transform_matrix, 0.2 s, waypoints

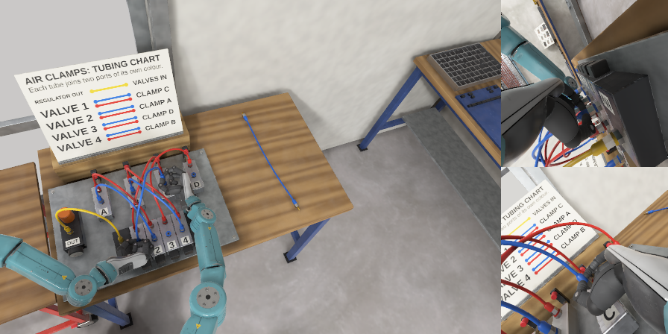R 748 -21 92, 10 98 -15, 99 -11 -2, 1, tips 19 36 105, 18 58 108, 7 45 62. L 536 -25 80, 91 18 -37, -18 98 3, 0, tips 18 -36 106, 19 -58 108, 7 -45 63. Base. Camera 256 -300 1125, 51 -1 -86, 19 -97 12
right matrix: 0.038 0.994 0.103 0.748 0.142 -0.108 0.984 -0.021 0.989 -0.022 -0.145 0.092; gripper: 0.001; thumb: 0.019 0.036 0.105; index: 0.018 0.058 0.108; middle: 0.007 0.045 0.062
left matrix: -0.373 -0.184 0.909 0.536 -0.039 0.982 0.183 -0.025 -0.927 0.033 -0.374 0.080; gripper: 0.000; thumb: 0.018 -0.036 0.106; index: 0.019 -0.058 0.108; middle: 0.007 -0.045 0.063
base: 0.000 0.000 0.000

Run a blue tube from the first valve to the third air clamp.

right matrix: 0.038 0.994 0.103 0.748 0.143 -0.107 0.984 -0.021 0.989 -0.022 -0.146 0.092; thumb: 0.020 0.043 0.102; index: 0.020 0.051 0.103
left matrix: -0.375 -0.183 0.909 0.536 -0.037 0.982 0.183 -0.024 -0.926 0.035 -0.375 0.080; thumb: 0.019 -0.052 0.098; index: 0.023 -0.038 0.092
